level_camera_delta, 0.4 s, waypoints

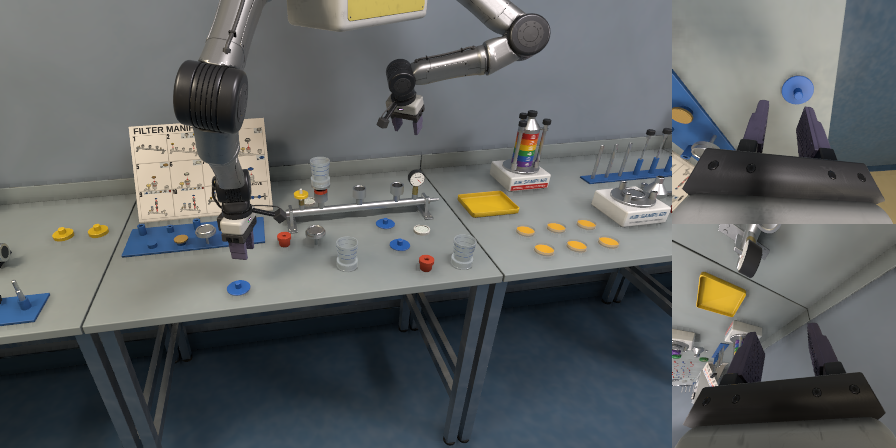R 209 453 1293, 23 91 35, -83 0 55, 53. L -237 626 909, 0 100 0, -18 0 -98, 36. Base. Camera 732, -1 52 85, 100 1 0

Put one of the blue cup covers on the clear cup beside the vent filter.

R500500500 L482574475500500500500 B500500500
